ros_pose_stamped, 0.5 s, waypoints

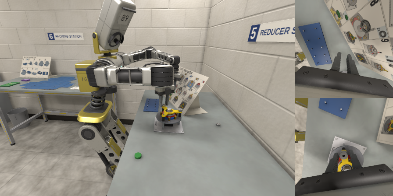R 376 -48 115, 0 0 -100, 89 47 -1, 34. L 460 161 148, 0 0 -100, 88 -48 0, 18. Base. Camera 275 -854 485, 0 93 -38, 100 0 1
right_pose: {position: {x: 0.3762, y: -0.0476, z: 0.1151}, orientation: {x: -0.517, y: -0.856, z: 0.003, w: 0.001}}
right_gripper: {position: 0.0338}
left_pose: {position: {x: 0.4605, y: 0.1607, z: 0.1477}, orientation: {x: -0.860, y: -0.511, z: -0.001, w: 0.002}}
left_gripper: {position: 0.0184}
base: {forward: 0.0000, left: 0.0000, turn_left: 0.000}

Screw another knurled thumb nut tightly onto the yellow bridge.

right_pose: {position: {x: 0.3763, y: -0.0476, z: 0.1151}, orientation: {x: 0.048, y: -0.999, z: -0.001, w: 0.002}}
left_pose: {position: {x: 0.4605, y: 0.1607, z: 0.1478}, orientation: {x: -0.860, y: -0.511, z: -0.001, w: 0.002}}
base: {forward: 0.0001, left: 0.0000, turn_left: 0.000}
